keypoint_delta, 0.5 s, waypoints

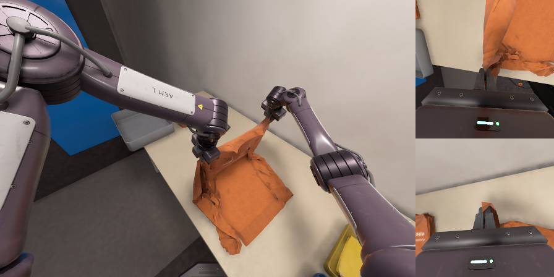R 336 485 646, 27 84 47, 60 24 -77, 3. L -23 481 369, -12 97 23, 57 26 -78, 3. Base. Head 0 45. Camera 753, 0 71 71, 100 1 0

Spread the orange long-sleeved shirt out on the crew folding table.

R499499500498498505504500498 L497500501497499502502502495 B561549503
